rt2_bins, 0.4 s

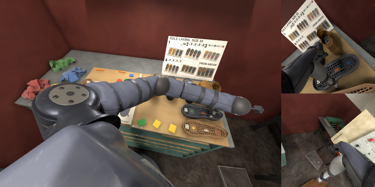R 422 -422 364, 0 0 -100, 91 -42 0, 96, tips 15 -12 123, 21 106 124, 4 106 125, -13 107 122, -28 104 102. L 601 -28 98, 0 0 -100, -84 -55 0, 95, tips 15 8 124, 22 -101 126, 4 -101 125, -12 -102 121, -28 -102 104. Base. Head 45 53. Camera 103 51 642, 42 42 -80, 70 -71 0

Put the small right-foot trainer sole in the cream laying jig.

0 128 128 128 128 128 128 0 128 128 128 128 128 128 128 128 128 128 128 128 128 128 128 128 128 125 128 128 128 4 128 128 128 128 128 128 128 128 128 128 128 128 128 128 128 128 128 128 128 128
